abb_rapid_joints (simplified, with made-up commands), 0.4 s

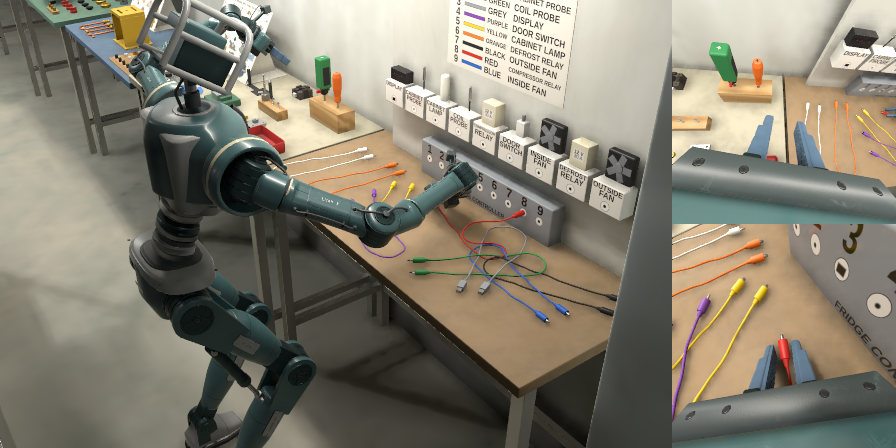R joints 60 33 -50 57 -82 73 -66, 618 -189 21, 17 68 -71, 97 -25 -1, 22. L joints 135 86 -104 113 -88 73 18, 468 388 303, 70 -14 -70, -20 -98 0, 30. Torso joints 329. Base. Camera -488 -1530 1021, 43 74 -53, 85 -52 -4
T_ROB_R: MoveAbsJ [59.6,33.4,-49.7,57.3,-82.3,73.5,-66.4], v10, fine, tool0;
T_ROB_R: g_MoveTo 22.2;
T_ROB_L: MoveAbsJ [134.5,85.6,-104.0,112.7,-88.0,73.1,18.0], v10, fine, tool0;
T_ROB_L: g_MoveTo 30.2;
Set_torso [329.0];
Set_base [0.0,0.0,0.0];

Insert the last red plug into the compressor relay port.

T_ROB_R: MoveAbsJ [59.2,32.7,-49.9,56.5,-82.5,72.7,-67.0], v20, fine, tool0;
T_ROB_R: g_MoveTo 32.2;
T_ROB_L: MoveAbsJ [134.5,85.5,-104.1,112.7,-88.0,73.0,17.9], v10, fine, tool0;
Set_base [0.0,-0.1,0.0];
